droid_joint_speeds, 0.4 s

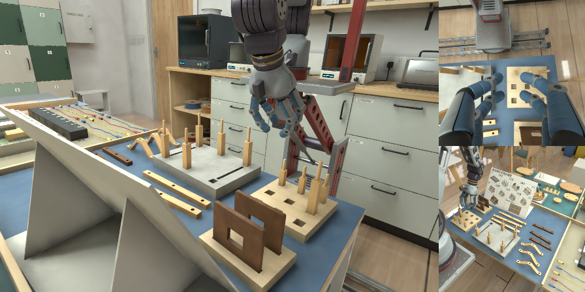R joints -22 42 113 13 49 -77, 580 194 194, -43 1 -90, 3 100 0, 28, tips 18 -22 147, 18 22 146, -18 21 146, -18 -21 146. Torso joints 520. Base. Camera 1093 470 356, -70 -62 -36, -67 74 3

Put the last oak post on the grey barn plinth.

[-0.26, 0.18, -0.43, 0.09, 0.21, 0.23, 0.78, 0.000, 0.000, 0.000, 0.000, 0.000, 0.000, 0.000, 0.000, 0.000, 0.000, 0.000, 0.000, 0.000, 0.000, 0.000, 0.000]
